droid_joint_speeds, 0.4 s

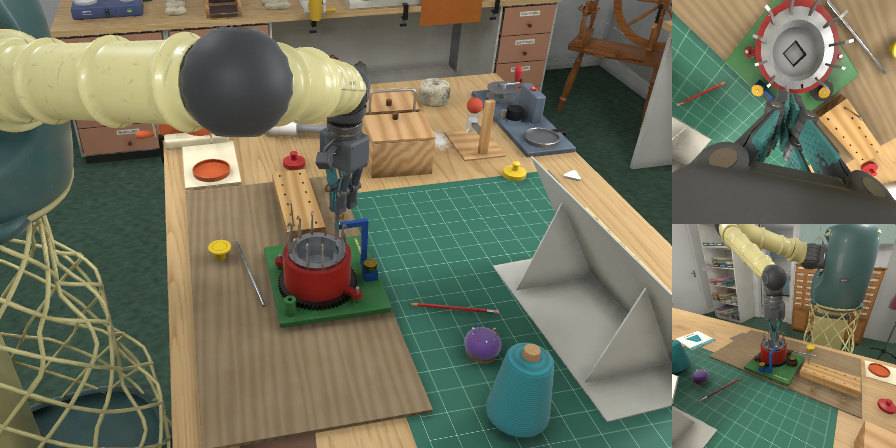R joints 115 54 49 117 -86 -65 36, 645 -284 196, 0 0 -100, -35 94 0, 2. Torso joints 844. Base. Camera 218 -1276 919, 31 75 -58, 92 -38 0

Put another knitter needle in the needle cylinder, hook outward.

[-0.10, -0.01, 0.00, -0.02, -0.08, 0.05, 0.02, 1.00, 0.006, 0.000, 0.000, 0.000]
